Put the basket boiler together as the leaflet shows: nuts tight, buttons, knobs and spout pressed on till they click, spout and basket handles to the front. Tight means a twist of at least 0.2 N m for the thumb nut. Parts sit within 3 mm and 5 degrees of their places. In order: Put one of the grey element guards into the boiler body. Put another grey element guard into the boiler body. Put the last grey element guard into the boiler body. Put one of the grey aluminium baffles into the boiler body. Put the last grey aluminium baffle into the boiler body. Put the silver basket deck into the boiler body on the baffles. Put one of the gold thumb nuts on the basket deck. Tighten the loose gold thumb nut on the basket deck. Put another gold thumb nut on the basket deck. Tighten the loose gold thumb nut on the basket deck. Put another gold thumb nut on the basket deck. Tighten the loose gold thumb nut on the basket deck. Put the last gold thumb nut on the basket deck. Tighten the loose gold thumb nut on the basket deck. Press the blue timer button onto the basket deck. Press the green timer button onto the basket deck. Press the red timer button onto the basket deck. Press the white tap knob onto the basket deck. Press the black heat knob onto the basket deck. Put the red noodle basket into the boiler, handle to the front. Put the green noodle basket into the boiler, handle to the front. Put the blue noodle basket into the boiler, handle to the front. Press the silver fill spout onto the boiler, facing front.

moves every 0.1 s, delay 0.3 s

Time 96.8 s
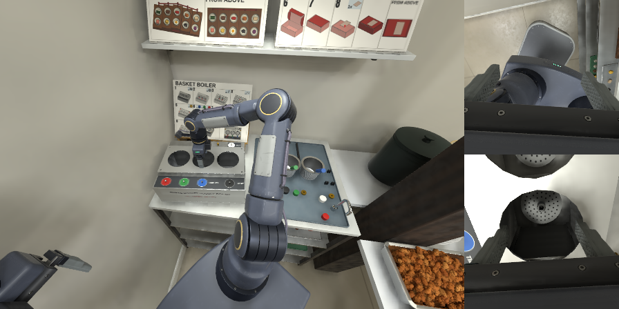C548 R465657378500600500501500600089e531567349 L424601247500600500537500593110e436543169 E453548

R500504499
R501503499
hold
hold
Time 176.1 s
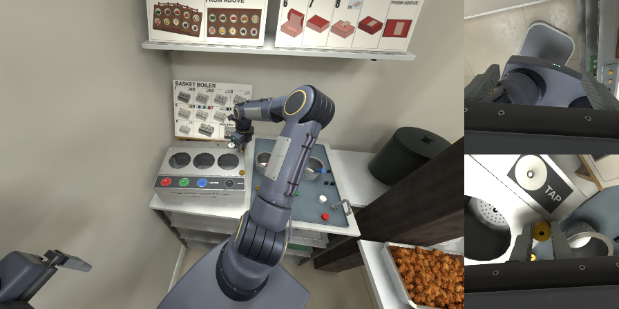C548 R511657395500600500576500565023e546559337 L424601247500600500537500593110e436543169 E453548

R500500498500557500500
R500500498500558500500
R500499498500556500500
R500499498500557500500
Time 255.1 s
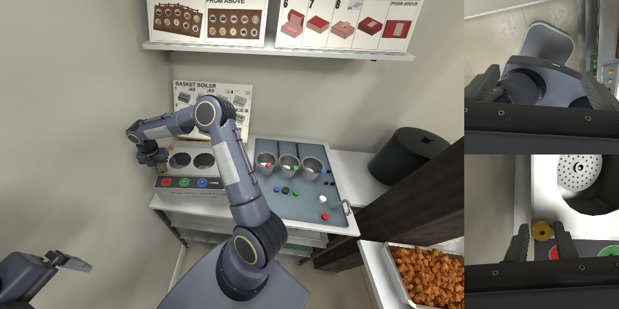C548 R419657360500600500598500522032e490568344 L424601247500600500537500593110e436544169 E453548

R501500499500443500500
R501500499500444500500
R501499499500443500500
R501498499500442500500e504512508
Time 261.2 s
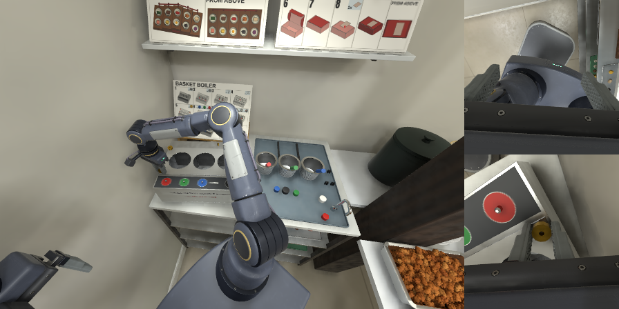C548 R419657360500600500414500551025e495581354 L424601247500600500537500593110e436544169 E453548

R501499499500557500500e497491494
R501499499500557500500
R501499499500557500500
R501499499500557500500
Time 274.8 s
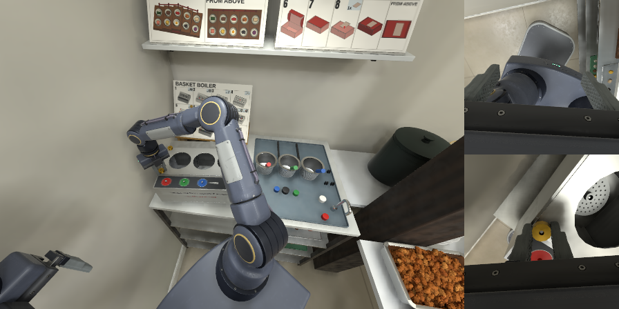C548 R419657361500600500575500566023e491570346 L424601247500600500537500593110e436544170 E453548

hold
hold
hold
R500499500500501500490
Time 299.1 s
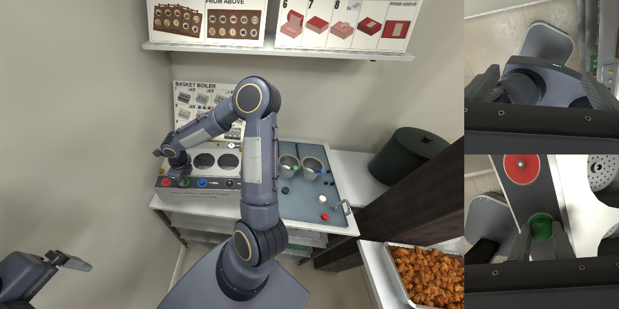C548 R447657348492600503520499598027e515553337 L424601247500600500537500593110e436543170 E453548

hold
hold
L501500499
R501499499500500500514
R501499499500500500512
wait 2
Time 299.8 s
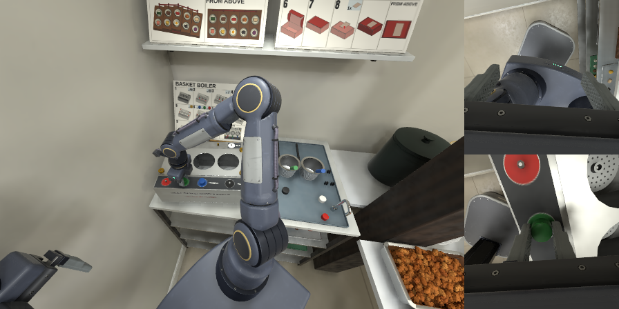C548 R447657348492600503520499598027e515553337 L424601247500600500537500593110e436543170 E453548

hold
R500500500
hold
hold
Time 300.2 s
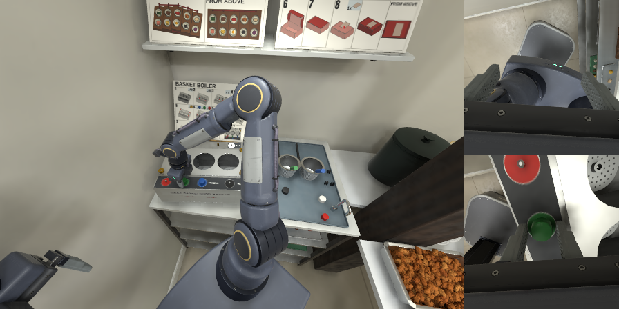C548 R448657348492600503520499598039e515553337 L424601247500600500537500593110e436544169 E453548

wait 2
R502486499500501499500
R507475498499502499505
R524475495499504498500
R542483492499505497500
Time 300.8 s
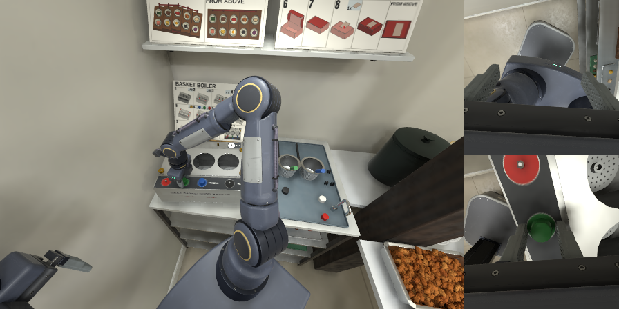C548 R447657348492600503520499598039e515553337 L424601247500600500537500593110e436543170 E453548

R551492491499504497500
R554498492499504497497
R554503491499503498500
R554505490499503498500
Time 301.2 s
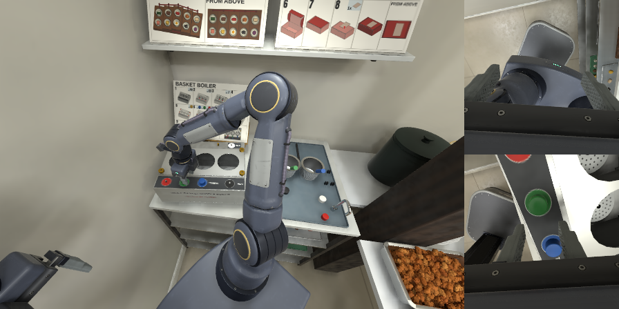C548 R457648346495600502525499597044e524547329 L424601247500600500537500593110e436544169 E453548

R555505491499504497500
R556504492499504497500
R555505491499503497500
R554507491499504497500
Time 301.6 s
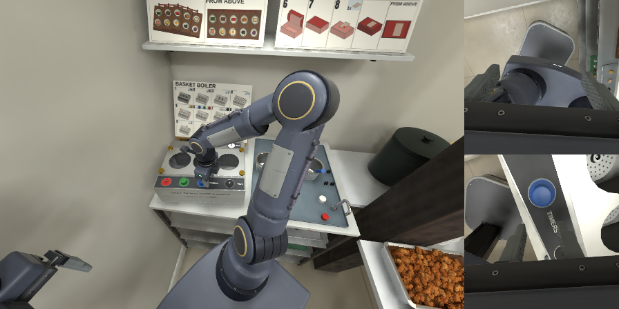C548 R479649343498600501530500595041e535541315 L424601247500600500537500593110e436543170 E453548

R554509491499504497500
R555509491499504497500
R556508491499504497500
R556507491499504497500
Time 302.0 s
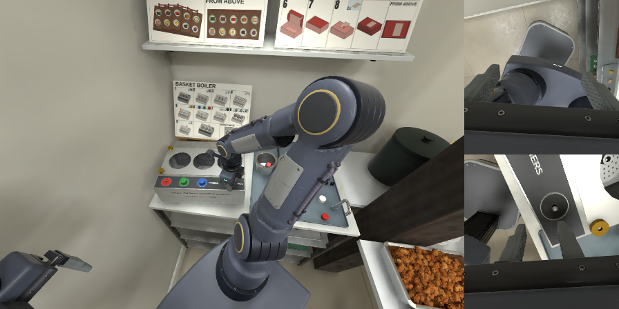C548 R503652340501600500535500594041e539537301 L424601247500600500537500593110e436543170 E453548

R555508491499503497500
R554508491499503497500
R555508491499504497500
R553507491499504497500
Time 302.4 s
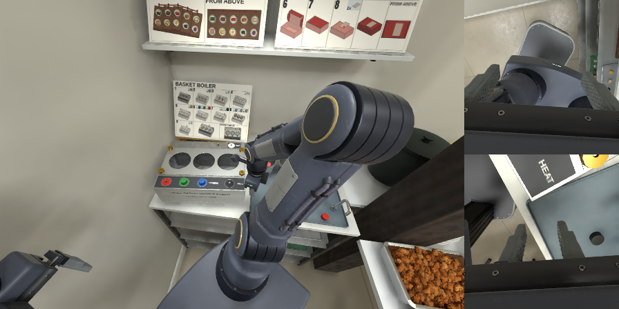C548 R526656337505600498541500591041e539536293 L424601247500600500537500593110e436543170 E453548

R553507492499504497500
R553508493499504497500
R554509493498503497500
R556509494498503497500
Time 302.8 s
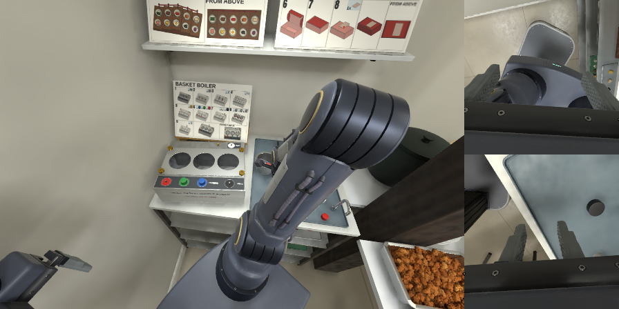C548 R549659334508600496546500589041e537536293 L424601247500600500537500593110e436543170 E453548

R556508494499504497500
R555508493499503497500
R554510491499503497500
R552514491499503498500e524520528
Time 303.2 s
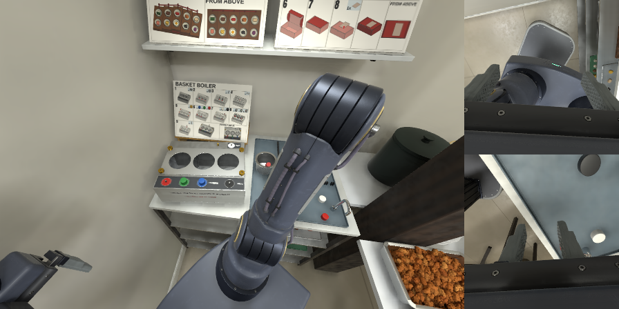C548 R571663331510599494550500586041e539538304 L424601247500600500537500593110e436543170 E453548

R546520490498504498500
R537524490498504497500
R522525493499503497500
R510522495
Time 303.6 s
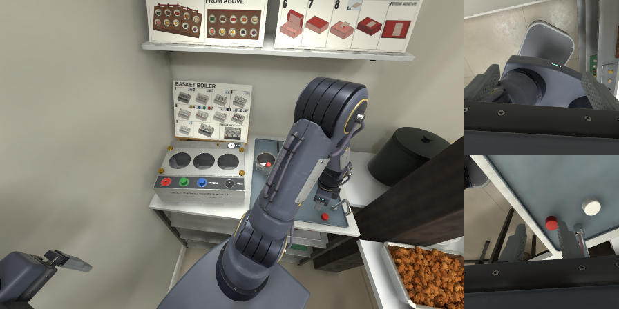C548 R594667329513599492555500584041e546545317 L424601247500600500537500593110e436543170 E453548

R502514498500501499500
R500505499
hold
hold
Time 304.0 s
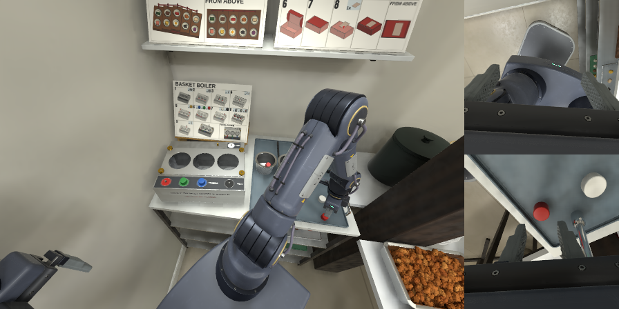C548 R605678326515598489558500581041e555554325 L424601247500600500537500593110e435543170 E453548

hold
hold
R499499500
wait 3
R501511499
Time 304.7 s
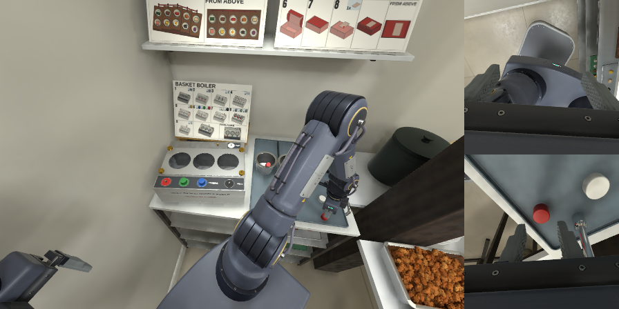C548 R605679326516598489559500581041e555555326 L424601247500600500537500593110e435543170 E453548

R502523498
R503527497
R502521497
R501512498
hold
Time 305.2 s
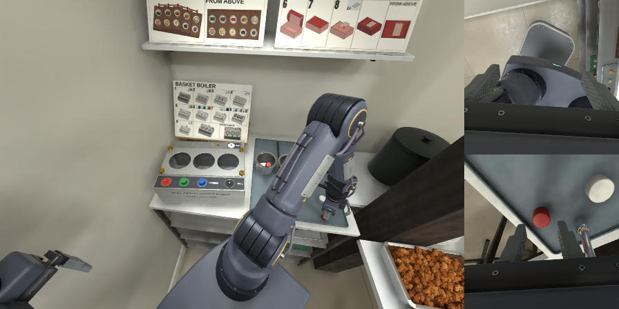C548 R605684326516598489559500581041e558558328 L424601247500600500537500593110e436543170 E453548

R499499499
R499499499500500500460
hold
hold
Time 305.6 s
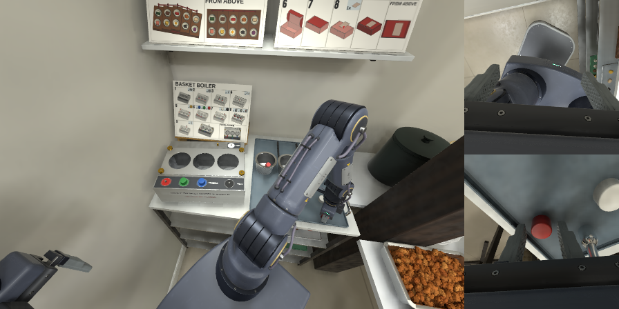C548 R606690325516598489559500581041e562562329 L424601247500600500537500593110e435543170 E453548

hold
hold
hold
hold
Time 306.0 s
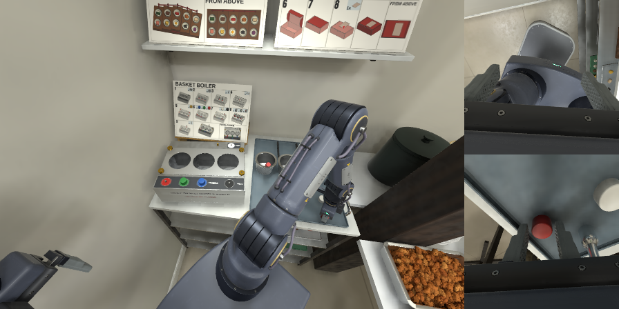C548 R606690325516598489559500581027e562562329 L424601247500600500537500593110e435543170 E453548

hold
R496485501
R491470502
R482460504
R472459506
R463464508
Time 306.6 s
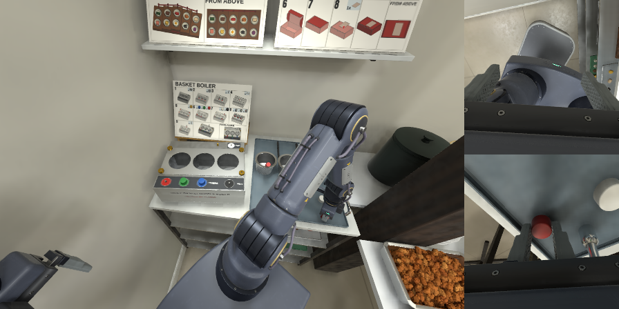C548 R605688325516598489559500581026e561561329 L424601247500600500537500593110e435543170 E453548

R456471508
R451478508
R448483507
R448487507
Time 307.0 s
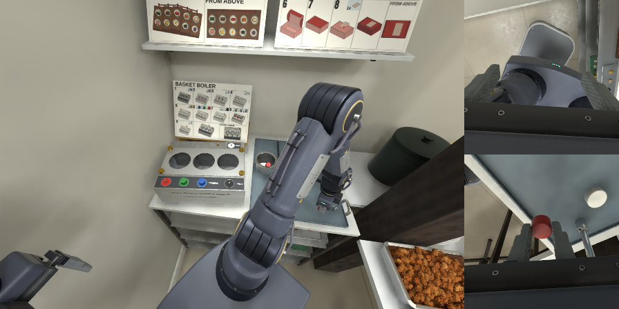C548 R595672328516598489559499581026e547547321 L424601247500600500537500593110e435543170 E453548

R447489508
R448488507
R448486506
R449486505
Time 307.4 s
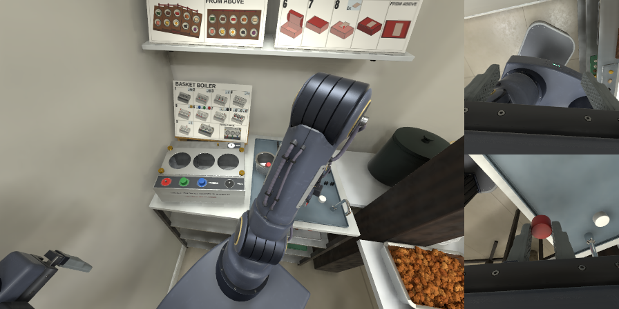C548 R574664330516598489559500581026e539539307 L424601247500600500537500593110e436543170 E453548

R447487506
R445489507
R445490508
R445491507
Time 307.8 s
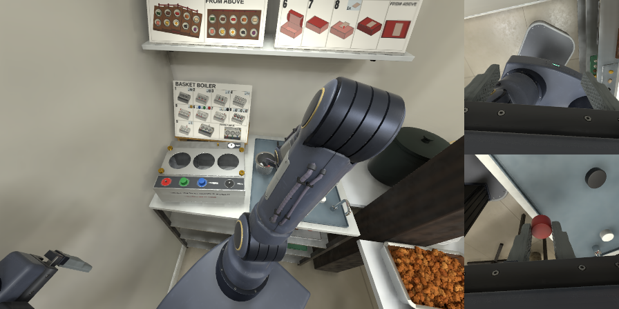C548 R552658333516598489559499581026e540536296 L424601247500600500537500593110e436543170 E453548

R446490506
R447490506
R446489507
R446489508
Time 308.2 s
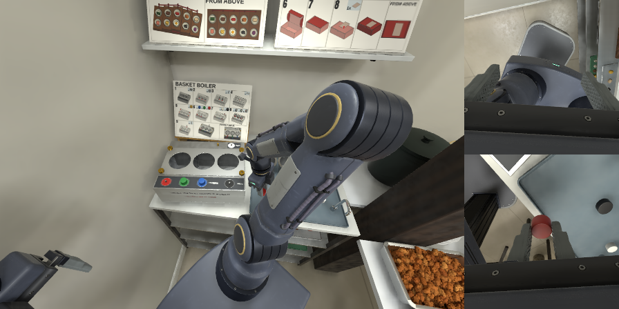C548 R532654335517598489559499581026e541537296 L424601247500600500537500593110e436543170 E453548

R445489508
R445489507
R446488507
R447487507
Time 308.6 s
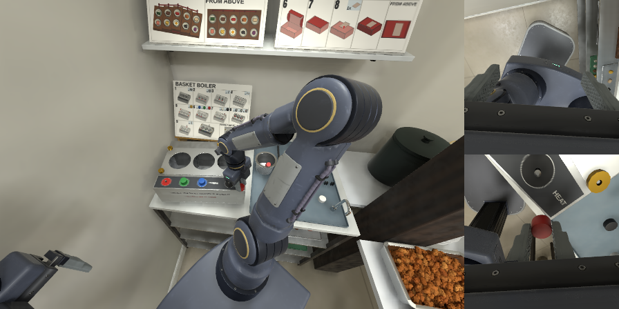C548 R510650338517598489559499581026e538538305 L424601247500600500537500593110e436543170 E453548

R447487508
R446487509
R446487509
R448488507e470513522
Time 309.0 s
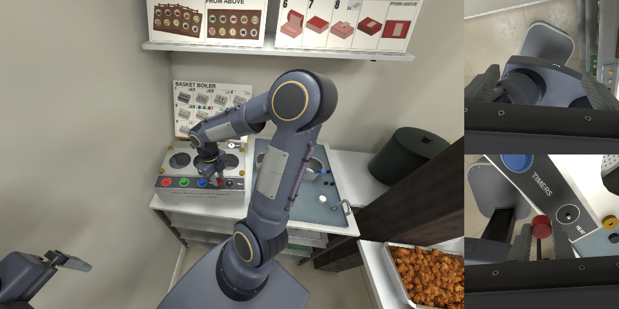C548 R484644341516598489559500581026e530541316 L424601247500600500537500593110e436543170 E453548

R449488506
R448490507
R446493507
R448501506
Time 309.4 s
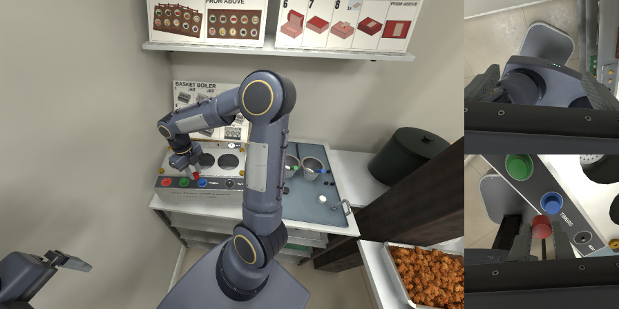C548 R461639344516598489559500581026e517545326 L424601247500600500537500593110e436543170 E453548

R451509505
R465522504
R477532503
R489534502
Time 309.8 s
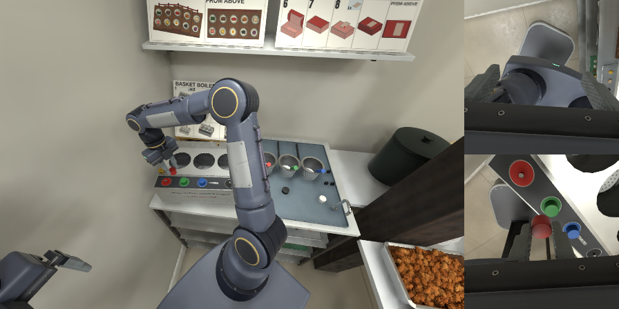C548 R438636347516598488559500581026e499553332 L424601247500600500537500593110e436543170 E453548

R497528500
R501516499
hold
hold
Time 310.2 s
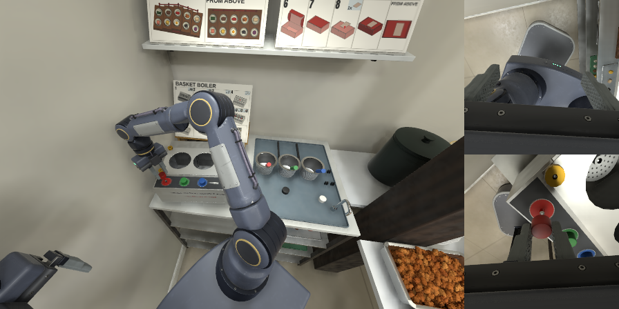C548 R427648348516598488559500581026e488561336 L424601247500600500537500593110e436544169 E453548

hold
hold
hold
R502499499
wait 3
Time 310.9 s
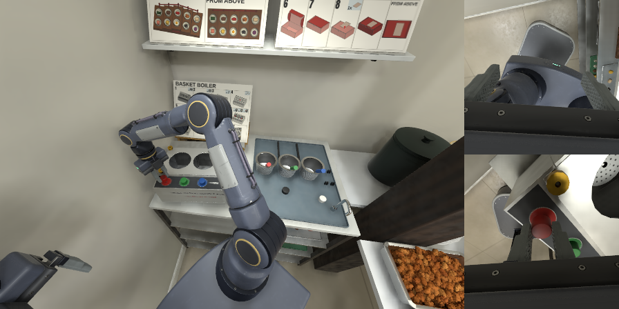C548 R427652348516598489559500581026e487562337 L424601247500600500537500593110e436544169 E453548

R502501500
R503502500
R503503500
R502503500
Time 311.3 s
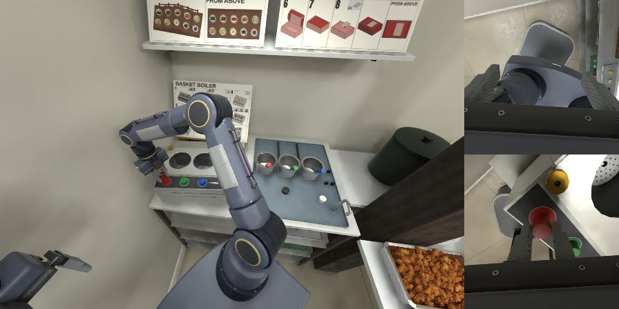C548 R427652348516598489559500581026e487562337 L424601247500600500537500593110e436544169 E453548

R501504500
R501504500
R500505500
R500504500
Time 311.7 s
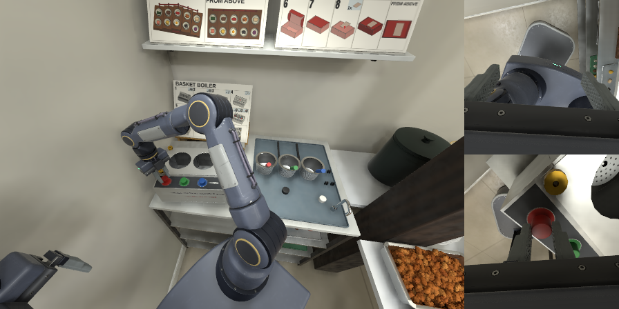C548 R428654348516598489559500581026e487562337 L424601247500600500537500593110e436544169 E453548

R501504501
R501504501
R501505501
hold
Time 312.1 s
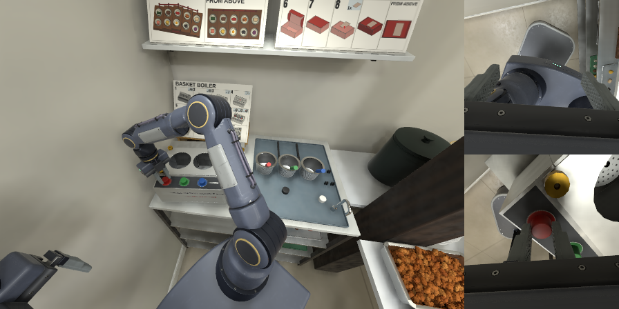C548 R428656348516598488559500581026e486563337 L424601247500600500537500593110e436544169 E453548

R500500501
hold
hold
hold
hold
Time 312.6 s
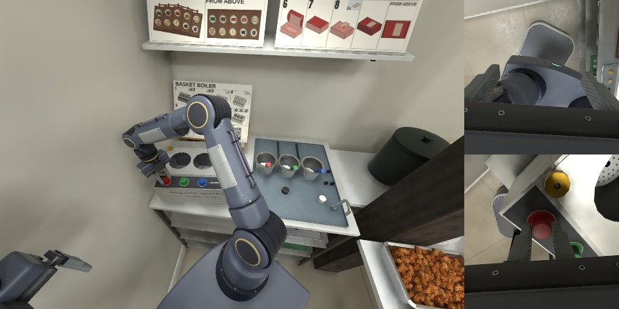C548 R428656348516598488559500581026e486563338 L424601247500600500537500593110e436544170 E453548

hold
R501499500500500500500
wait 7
R501499499500500500515
R501499499500500500512
hold
hold
hold
hold
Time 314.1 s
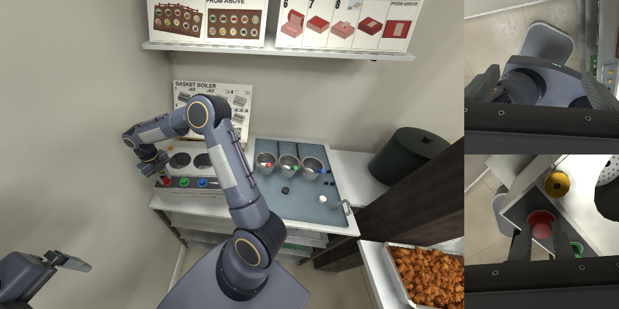C548 R428656348517598488559500581026e486563337 L424601247500600500537500593110e436544169 E453548

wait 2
R502485501501500501500
R505470502
R518464501501500502500
R533467500501500502508
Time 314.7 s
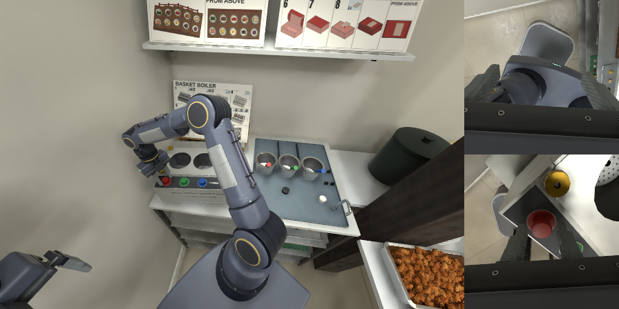C548 R428656348517598488559500581038e486563337 L424601247500600500537500593110e436544169 E453548

R546478498501500501500
R553487496501500501500
R555494496
R554498497501500501500
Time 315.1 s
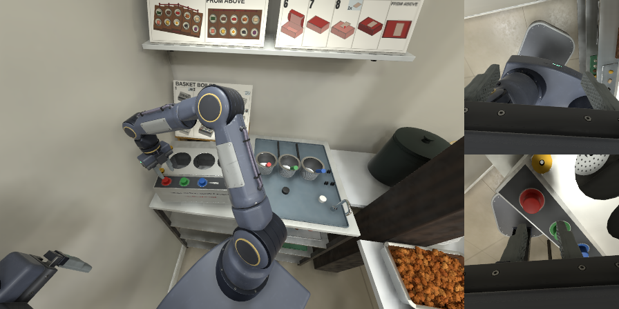C548 R435643348514598490559500581038e496555334 L424601247500600500537500593110e436544169 E453548

R555501498
R556502498
R555502498501500501500
R556502499
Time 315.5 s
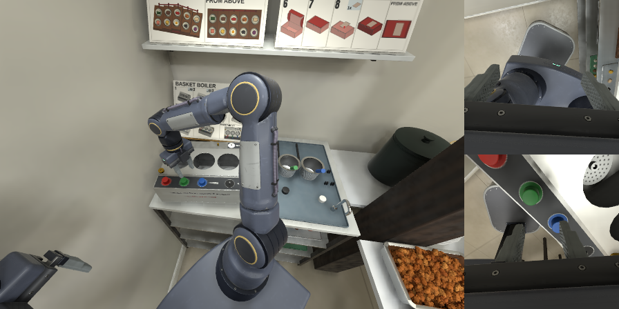C548 R454639348513599491559500581046e514546327 L424601247500600500537500593110e436544170 E453548

R555502500501500501500
R553503501
R554504500501500501500
R554504498
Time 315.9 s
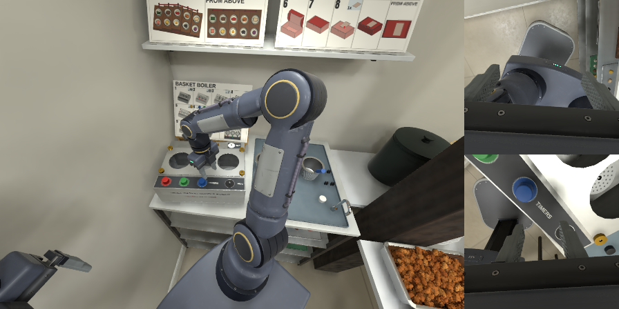C548 R477641348511599492559500581046e530541316 L424601247500600500537500593110e436543170 E453548

R557503496501500501500
R556502495
R554501496501500500500
R554501497501500500500
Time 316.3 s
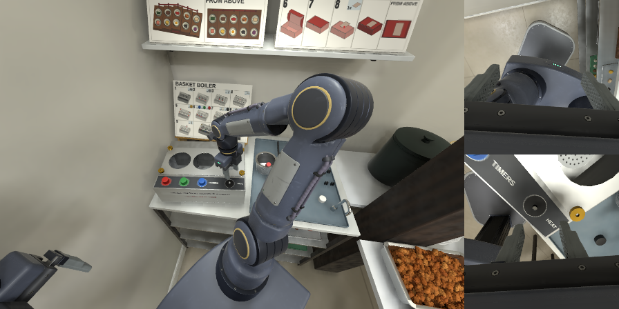C548 R503643349509599493559500581046e539538304 L424601247500600500537500593110e436543170 E453548

R554501498501500501500
R556500498
R555500498501500500500
R556500497501500500500
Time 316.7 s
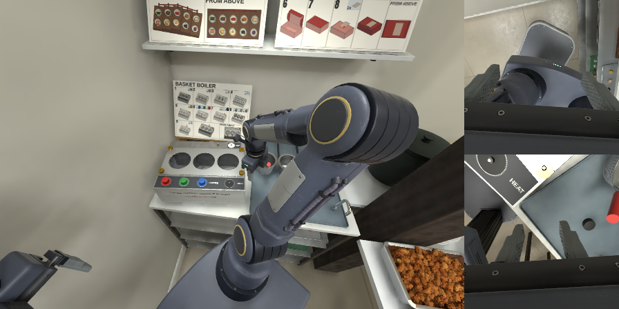C548 R526643348507600495559500581046e542537293 L424601247500600500537500593110e436543170 E453548

R555500497501500501500
R552500499
R553501499501500500500
R556502498501500500500
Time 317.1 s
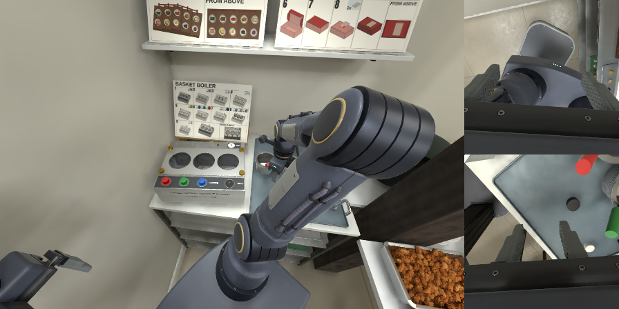C548 R550644347505600496559500581046e541536289 L424601247500600500537500593110e436543170 E453548

R557503498501500501500
R557503498
R556506498501499500500
R554510498502499500500
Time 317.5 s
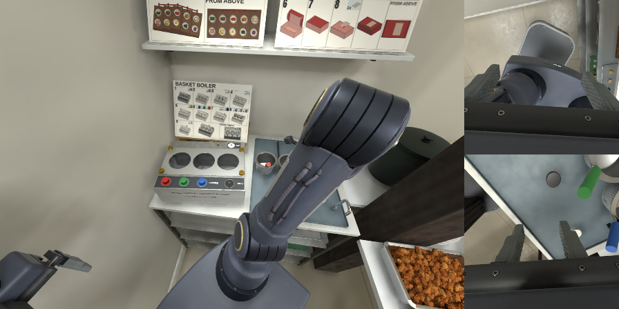C548 R572644347504600497559500581046e539536297 L424601247500600500537500593110e436543170 E453548

R551519500502500501500e518528548
R543528501
R531540500501500501500
R518547499
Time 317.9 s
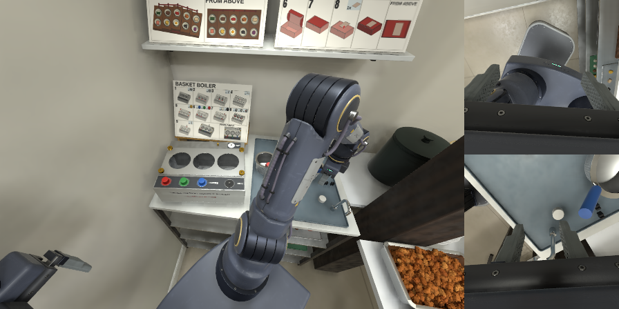C548 R596647347502600498559500581046e540543317 L424601247500600500537500593110e436543170 E453548

R507549499501499500500
R501545501
R498535501501500500500
R498526500
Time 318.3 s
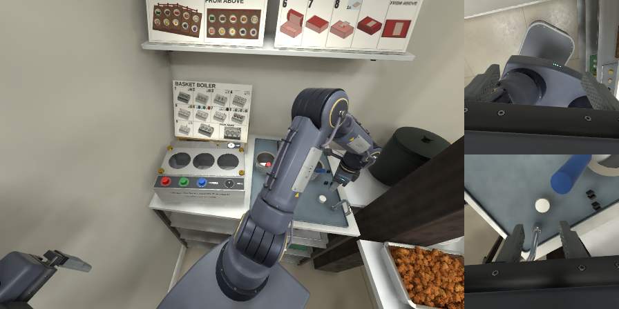C548 R610663347500600499559500581046e550556332 L424601247500600500537500593110e435543169 E453548

R499513499
hold
hold
hold
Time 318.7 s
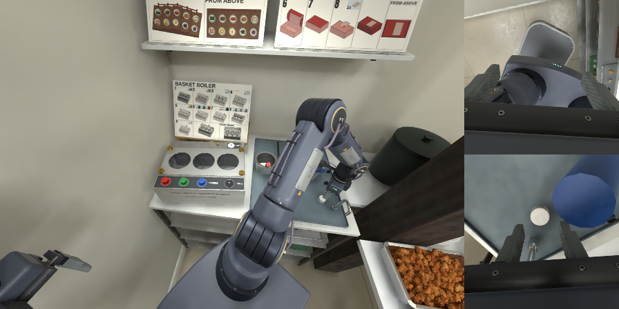C548 R611677347500600500559500581046e556565337 L424601247500600500537500593110e435543169 E453548

hold
hold
R498499500
hold
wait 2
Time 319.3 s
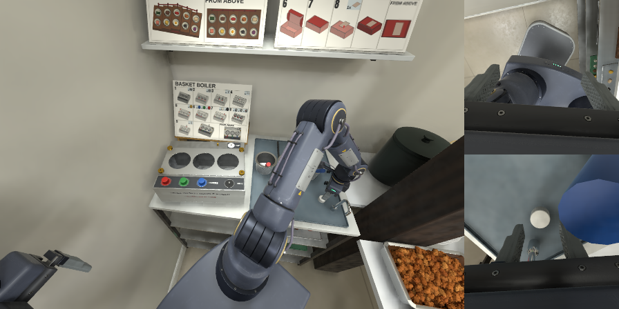C548 R610680347500600500559500581046e556566338 L424601247500600500537500593110e435543170 E453548

R499512498
R499525497
R499528497
R500521499
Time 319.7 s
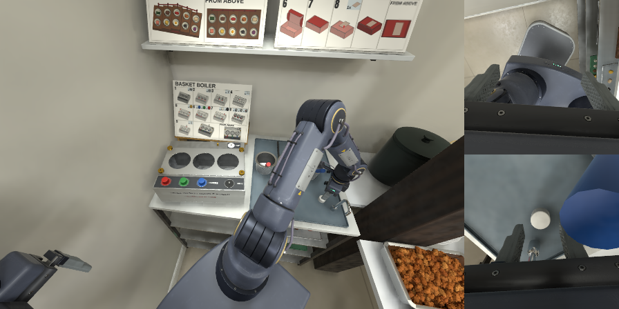C548 R610680348500600500559500581046e556565338 L424601247500600500537500593110e435543170 E453548

R500511500
hold
hold
R499499500500500500460
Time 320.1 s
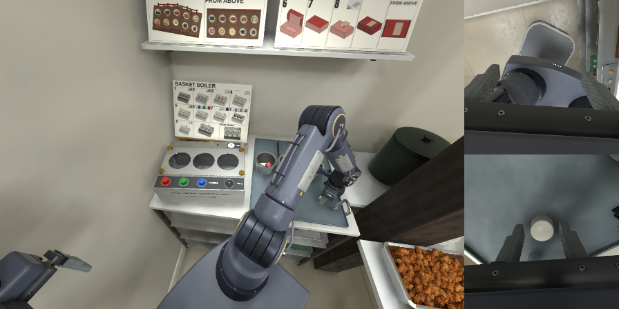C548 R610690347500600500559500581046e560571340 L424601247500600500537500593110e435543169 E453548

R499499500500500500460
R500499499500500500460
R500499499
hold
